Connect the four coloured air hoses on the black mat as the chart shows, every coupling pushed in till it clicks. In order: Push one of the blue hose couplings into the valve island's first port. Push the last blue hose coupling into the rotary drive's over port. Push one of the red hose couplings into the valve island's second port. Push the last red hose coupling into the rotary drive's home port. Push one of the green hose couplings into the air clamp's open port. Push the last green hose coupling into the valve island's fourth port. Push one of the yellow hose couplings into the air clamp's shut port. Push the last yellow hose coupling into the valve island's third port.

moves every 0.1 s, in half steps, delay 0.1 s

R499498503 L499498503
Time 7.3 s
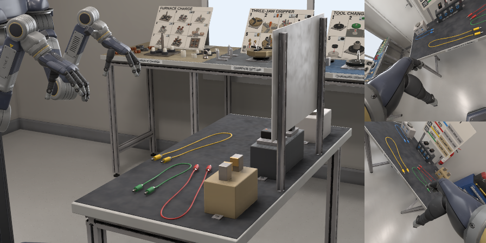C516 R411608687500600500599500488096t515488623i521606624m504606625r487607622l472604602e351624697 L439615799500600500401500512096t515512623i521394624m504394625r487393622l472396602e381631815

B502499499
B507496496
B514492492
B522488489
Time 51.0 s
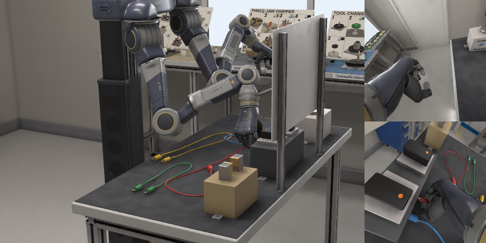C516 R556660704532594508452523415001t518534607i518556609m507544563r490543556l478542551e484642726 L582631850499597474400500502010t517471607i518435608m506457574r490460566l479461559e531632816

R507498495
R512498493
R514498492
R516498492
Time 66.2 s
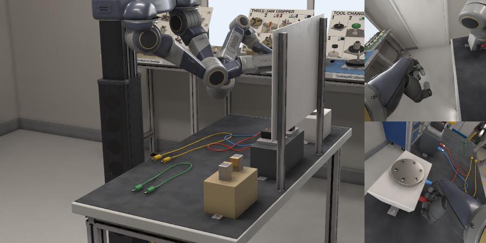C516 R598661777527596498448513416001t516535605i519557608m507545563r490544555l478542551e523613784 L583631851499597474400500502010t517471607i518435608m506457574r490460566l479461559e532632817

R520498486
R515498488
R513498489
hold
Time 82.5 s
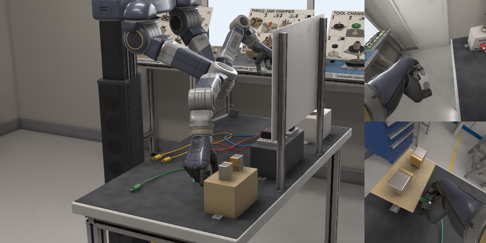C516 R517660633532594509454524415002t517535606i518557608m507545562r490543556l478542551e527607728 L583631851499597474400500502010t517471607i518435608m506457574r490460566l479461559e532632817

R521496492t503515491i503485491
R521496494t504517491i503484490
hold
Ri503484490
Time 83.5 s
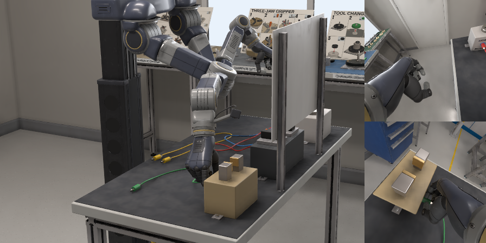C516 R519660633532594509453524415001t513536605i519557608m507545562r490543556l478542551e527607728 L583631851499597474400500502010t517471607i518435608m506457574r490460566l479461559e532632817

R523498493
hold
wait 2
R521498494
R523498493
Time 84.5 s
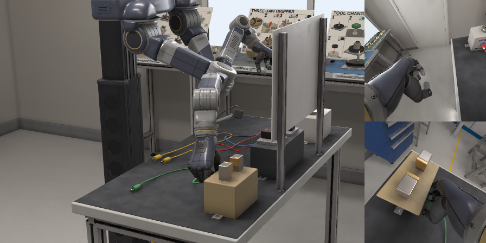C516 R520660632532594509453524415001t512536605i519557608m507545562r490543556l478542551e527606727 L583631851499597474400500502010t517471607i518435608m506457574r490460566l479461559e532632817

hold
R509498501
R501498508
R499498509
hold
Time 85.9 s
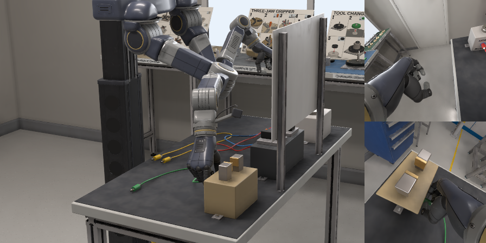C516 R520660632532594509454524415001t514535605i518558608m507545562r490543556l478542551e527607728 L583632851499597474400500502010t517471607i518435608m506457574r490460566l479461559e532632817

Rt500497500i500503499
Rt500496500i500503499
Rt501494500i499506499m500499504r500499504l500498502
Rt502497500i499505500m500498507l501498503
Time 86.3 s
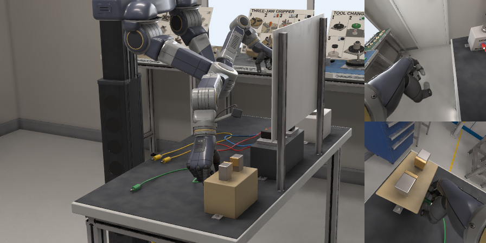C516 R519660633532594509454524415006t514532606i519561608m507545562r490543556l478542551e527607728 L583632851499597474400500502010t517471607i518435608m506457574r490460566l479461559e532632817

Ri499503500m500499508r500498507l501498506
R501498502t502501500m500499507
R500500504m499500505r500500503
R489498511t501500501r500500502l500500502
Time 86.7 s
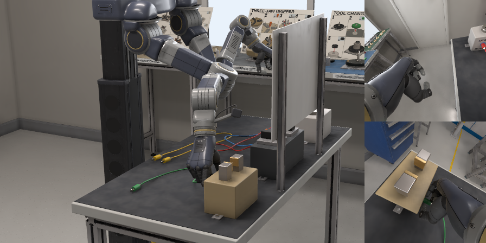C516 R519660633532594509454524415011t516529606i518565608m507544571r490541562l479539556e527607728 L583632851499597474400500502010t517471607i518435608m506457574r490460566l479461559e532632817

R476498516r500500502l500500502
R470498518m500500501r500499503
R474498516r500500502
R483498511r500499501l500500501
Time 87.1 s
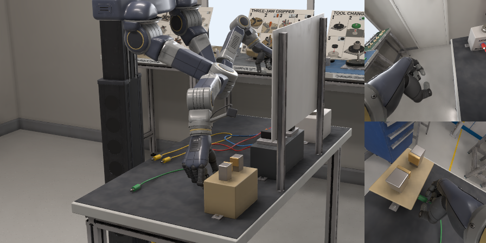C516 R516660635532594509454524415011t517529607i518565608m506543574r490541565l479539559e527608730 L583632851499597474400500502010t517471607i518435608m506457574r490460566l479461559e532632817

hold
hold
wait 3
R501496502
hold
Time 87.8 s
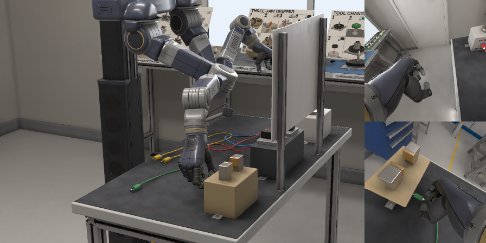C516 R514660636532594509454524415011t517529607i518565608m506543574r490540566l479539560e527609730 L583632851499597474400500502010t517471607i518435608m506457574r490460566l479461559e532632817

hold
hold
Rt500505500i500495500
hold
Ri500495500
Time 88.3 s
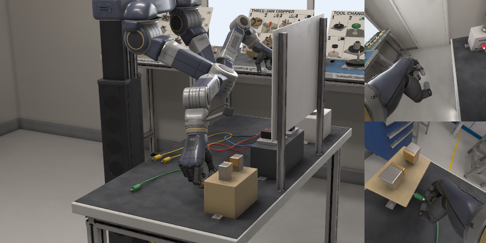C516 R514660636532594509454524415008t517531607i518563608m506543574r490540566l479539560e527609730 L583632851499597474400500502010t517471607i518435608m506457574r490460566l479461559e532632817

Ri500495500
Ri500495500
Rt500501500i500495500
Rt500502500i500499500
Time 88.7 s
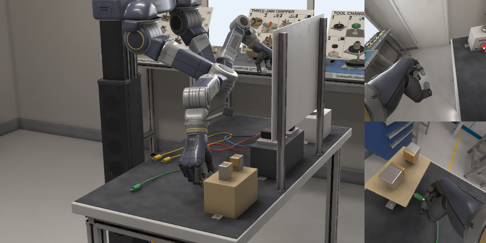C516 R514660636532594509454524415002t517534607i518558608m506543574r490540566l479539560e527609730 L583632851499597474400500502010t517471607i518435608m506457574r490460566l479461559e532632817

Rt500503500
Rt500503499i500501499
Rt500503499
Rt500503500
hold
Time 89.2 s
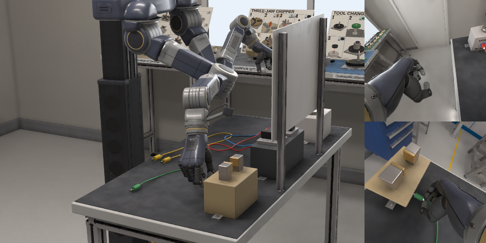C516 R514660636532594509454524415000t517537606i518558608m506543574r490540566l479539560e527609730 L583632851499597474400500502010t517471607i518435608m506457574r490460566l479461559e532632817

Rt501502498i501496498r500500499l500500499
Rt502506495i502491495m500500497r500500497l500500497
Ri501492496l501500497
Rm500500497r500500497
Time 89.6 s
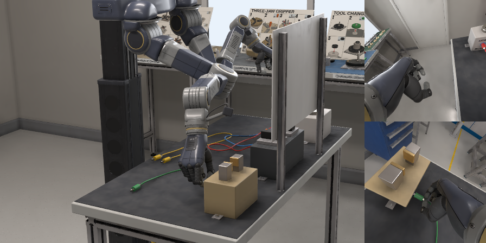C516 R514660636532594509454524415000t518538606i519557607m506543574r490540565l478539559e527609730 L583632851499597474400500502010t517471607i518435608m506457574r490460566l479461559e532632817

Rt501507496i501492496m500500497r500500497l501501498
Rm500500497l501500498
Rt501508496m500500497r500500497l500500498
R503498501i502491495m500500497r500500497l500500498
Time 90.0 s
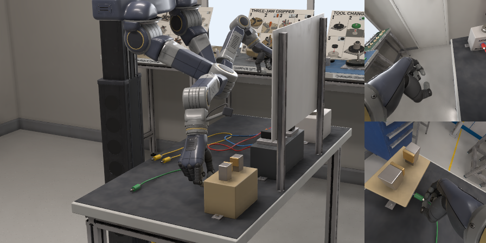C516 R514660636532594509454524415000t518538606i519557607m506543569r490540561l479540555e527609730 L583632851499597474400500502010t517471607i518435608m506457574r490460566l479461559e532632817

R506498498t501509495m500500497l500500498
R511498496t501510495i502490495m500500497r500501497l500501498
R517498494t502512493i502488493m500500497l500501498
R519498493499498498500t503513492i503486491m500501498
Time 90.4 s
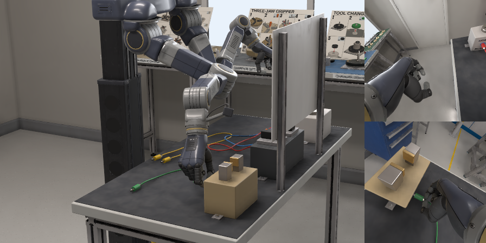C516 R514660636532594509453524415000t516538605i519557608m506543566r491540558l479540553e527608730 L583631851499597474400500502010t517471607i518435608m506457574r490460566l479461559e532632817

R521498492t504515491i502484490m500501498r499501499l500501499
R525496493t504516490i502483489l500501499
R525498493m500501499r499502499
R527498492
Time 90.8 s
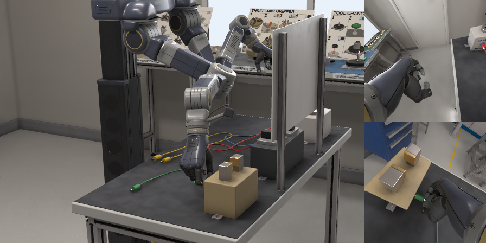C516 R514660635532594509453524415000t515539605i519557608m506544563r490541557l478541551e526608729 L583631851499597474400500502010t517471607i518435608m506457574r490460566l479461559e532632817

hold
R521498494
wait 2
R513498499
R502498506
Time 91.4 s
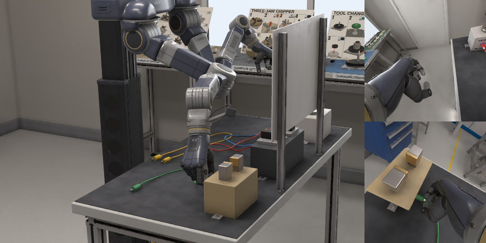C516 R515660635532594509453524415000t515539605i518557608m506545563r490542556l478542551e526608729 L583631851499597474400500502010t517471607i518435608m506457574r490460566l479461559e532632817

R497500508
R491498510
R493498509
R494498507
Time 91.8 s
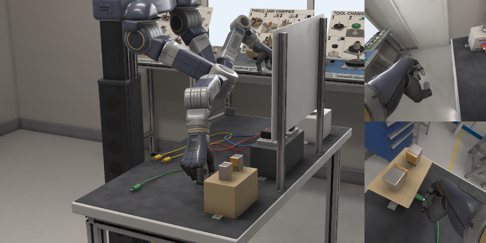C516 R515660636533594509454524414000t517539605i518557608m506545563r490542556l478542551e527609730 L583632851499597474400500502010t517471607i518435608m506457574r490460566l479461559e532632817

hold
hold
R497498503r500501500
R496498501t502510494i503489492m500499503r500500502l500499501
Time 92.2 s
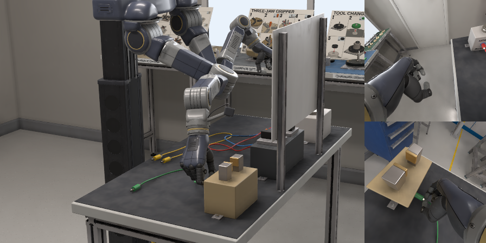C516 R515660636533594509454524414000t518539605i518557608m506545563r490542556l478542551e527609730 L583632851499597474400500502010t517471607i518435608m506457574r490460566l479461559e532632817

R496498501t500500499i500500497m500498507r500499503l501499503
Rt500492501i499507499m500499507r500498508l501497506
Rt500490501i499509500m500500508r500499505l501498507
R497492503t500490502
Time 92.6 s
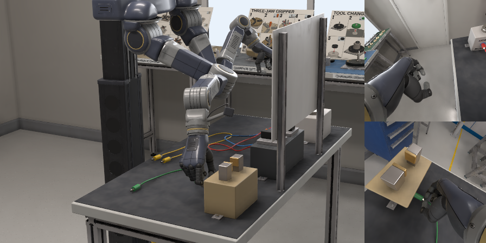C516 R515660636533594509454524414001t518535605i518560607m506543569r490541561l479539555e527609730 L583632851499597474400500502010t517471607i518435608m506457574r490460566l479461559e532632817

R491470510500502500500t500495501m500499503r500500502
R482448515497506499500t500499500m500500502r500500502
R462448525492518497500i500499500r500500502l500500501e514486520
R446460533489528494500i500499500r500500502e514494531
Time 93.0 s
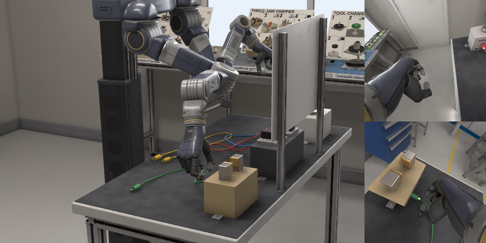C516 R512653638534594506451523416011t518528607i518566608m506543574r490541564l479539559e528607731 L583632851499597474400500502010t517471607i518435608m506457574r490460566l479461559e532632817

R443472535490534495500
R448482533491534499500r500499501
R457492527494536502500
R461496521497536503500
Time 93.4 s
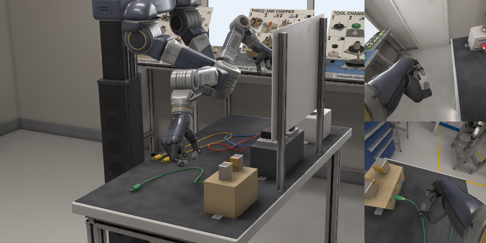C516 R501647644535593490432518429011t518529606i518565608m506544574r490540566l478539560e530608738 L583632851499597474400500502010t517471607i518435608m506457574r490460566l479461559e532632817

R466498517498536505500
R468500517498536505500
R469502514500536504500
R467502515500536506500e501498504
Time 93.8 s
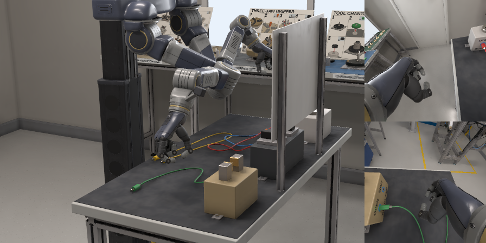C516 R493648647528594479414515450011t518529606i518565608m506544574r490540566l478539560e530609743 L583632851499597474400500502010t517471607i518435608m506457574r490460566l479461559e532632817

R467500515500536506500
R470498516500536504500
R470498516500536504500
R472500515502536506500
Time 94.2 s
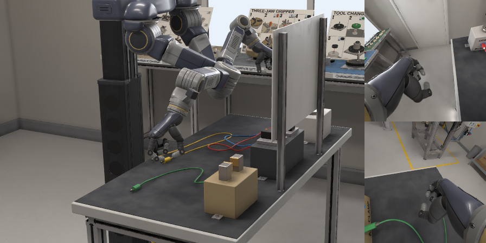C516 R486648650518595473404511476011t518529606i518565608m506544574r490540566l479539560e530609744 L583632851499597474400500502010t517471607i518435608m506457574r490460566l479461559e532632817

R472500515502536506500
R472502515502536506500
R472506515502536506500
R469512514502536506500e496496478
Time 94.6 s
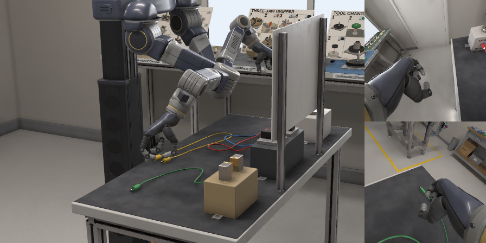C516 R480648653506596471400507503011t518529606i518565608m506544574r490540566l479539560e530610742 L583632851499597474400500502010t517471607i518435608m506457574r490460566l479461559e532632817

R469518514503536503500
R472522515503536503500
R470526516504536505500
R470530516504536505500
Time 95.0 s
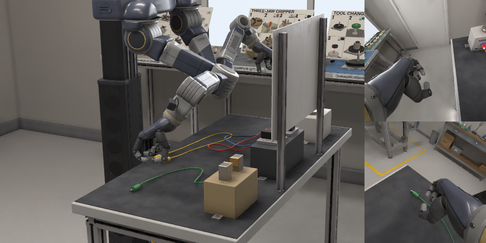C516 R473653656495596473405503531011t518529606i518565608m506544574r490540566l479539560e528610737 L583632851499597474400500502010t517471607i518435608m506457574r490460566l479461559e532632817

R473528513503532503500
R478524509503526501500
R485514506503514501500
hold
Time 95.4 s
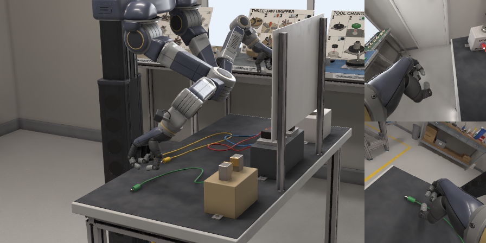C516 R467659659487597477414500551011t518529606i518565608m506544574r490540566l479539560e525612731 L583632851499597474400500502010t517471607i518435608m506457574r490460566l479461559e532632817

hold
hold
R489512483
R480526465499498498500e485500465
R481540467e482506470
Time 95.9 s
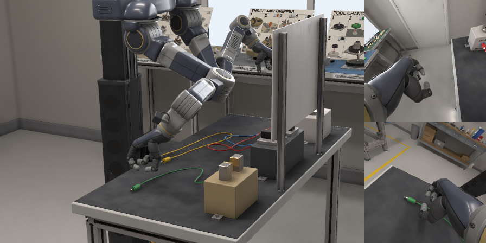C516 R467660657487597478414500551011t518529606i518565608m506544574r490540566l479539560e524612729 L583632851499597474400500502010t517471607i518435608m506457574r490460566l479461559e532632817

R488544479e483512483
R493538492500498500500e487512494
R498524501
R500512504
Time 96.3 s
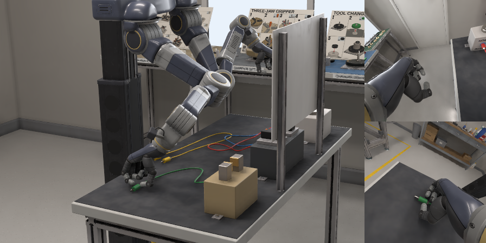C516 R464669652487597478413500550011t518529606i518565608m506544574r490540566l479539560e520614724 L583631851499597474400500502010t517471607i518435608m506457574r490460566l479461559e532632817

hold
hold
hold
Rt500505500i501495500
hold
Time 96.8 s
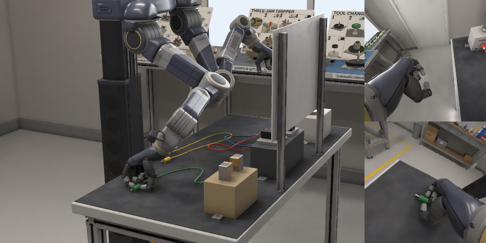C516 R464670652488597478413500550010t518529606i518565608m506544574r490540566l479539560e520615724 L583632851499597474400500502010t517471607i518435608m506457574r490460566l479461559e531632817

hold
Ri500495500
R498500501i500495500
Rt500503498i501495497m500500499r500500499l500500499
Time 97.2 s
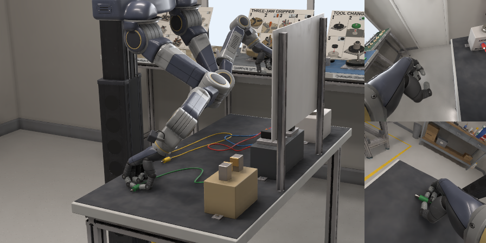C516 R464670652488597478413500550003t518533606i518559608m506544574r490540566l479539560e520615724 L583632851499597474400500502010t517471607i518435608m506457574r490460566l479461559e531632817

Rt501510494i502490493m500500497r500500497l501500497
Rt502516491i503486490
Rt501511495i502491495m500500497r500500497
R499482503t500507498i501493498m500500497r500500497l501501497
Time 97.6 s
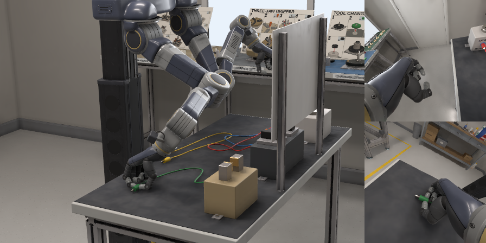C516 R464671652488597478413500550001t518535605i519557606m506544572r490540563l479539557e520615724 L583632851499597474400500502010t517471607i518435608m506457574r490460566l479461559e532632817

R499452503t500506498m500500497
R507434508497494499500m500500497r500500497
R524432517497482497500m500500497r500501497l500500498e531480535
R538440526497474497500e536484555
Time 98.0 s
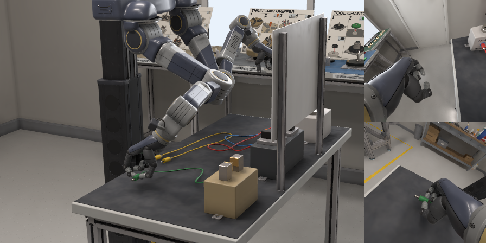C516 R465661653489596476411501546002t517534606i518558608m506544568r490540560l479540554e522613725 L583631851499597474400500502010t517471607i518435608m506457574r490460566l479461559e532632817

R547456533497468497500m500500497r500501497l500500498
R552468534497464497500t501507496m500500497l500501498
R553474533498464494500r500501498
R553478533498464494500t502509495i502490494m500501498
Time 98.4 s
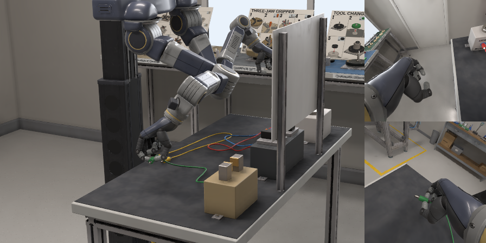C516 R476651659498596472403505523002t517534605i518558608m507544564r490541557l479540552e529611739 L583632851499597474400500502010t517471607i518435608m506457574r490460566l479461559e532632817

R552482534498466494500t502511495i503488493r500501499l500501499
R551486532498466494500t501506497i502492496m500501499r499501499e507496568
R551488532498464494500t501508497i500491495e504494567
R552490534500464494500t502510495i496490494r499501499
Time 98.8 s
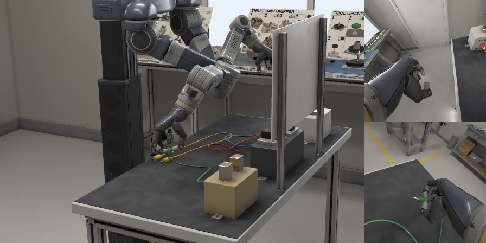C516 R489648666510595472401509496002t517535605i523557608m506545563r490542556l478542551e531611755 L583632851499597474400500502010t517471607i518435608m506457574r490460566l479461559e532632817

R552496534500464494500t502506497i499493496
R551500532500464494500
R551502532500464494500r500501500
R553502531502466493500
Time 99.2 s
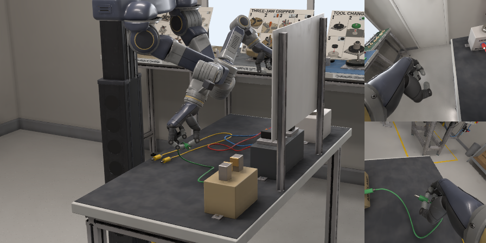C516 R501647673522595476406514469002t519534606i519558608m506545563r489543556l478542551e530611769 L583632851499597474400500502010t517471607i518435608m506457574r490460566l479461559e532632817

R553502531502464495500
R553506531502464495500
R553510531502464493500e483498541
R550512530502464493500e484498536
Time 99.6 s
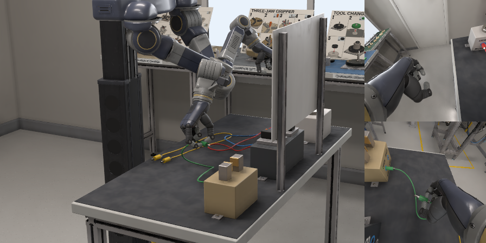C516 R513649680531594484418518445002t519534606i519558608m506545563r490543556l478542551e526612779 L583632851499597474400500502010t517471607i518435608m506457574r490460566l479461559e532632817

R552516529502464493500
R552520529502464495500
R554522529505466496500
R557528519506470500500
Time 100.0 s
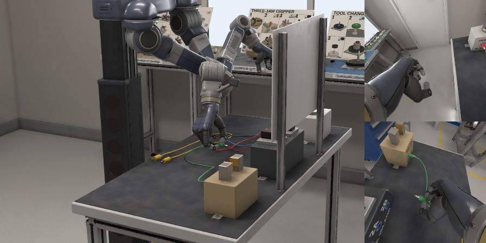C516 R525652687538592495437522425002t519534606i519558608m506545563r490543556l478542551e522613787 L583632851499597474400500502010t517471607i518435608m506457574r490460566l479461559e531632817

R557536504508476505500
R551534489509484507500
R543522479507492506500
R528508483
